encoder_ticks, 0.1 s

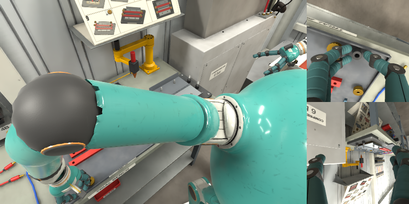R joints 13 59 27 119 110 -80 -138, 398 -284 151, 26 79 -56, -95 31 0, 126, tips 0 -75 146, 12 74 147, -12 74 147. L joints 56 139 -108 114 -39 27 77, 108 618 28, 3 -2 -100, -63 78 -3, 22, tips 0 20 145, 12 -20 147, -12 -19 146. Torso joints 413. Base. Camera -146 431 683, 64 -20 -74, -29 -96 0
2199,2714,2358,3407,3304,1136,482,126,0,-75,146,12,74,147,-12,74,147,2682,3631,819,3342,1602,2360,2925,22,0,20,145,12,-20,147,-12,-19,146,413,0,0,2048

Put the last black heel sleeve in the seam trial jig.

2199,2714,2358,3407,3304,1136,482,126,0,-75,146,12,74,147,-12,74,147,2682,3625,817,3340,1603,2356,2925,23,0,21,146,12,-19,147,-12,-20,147,413,0,0,2048
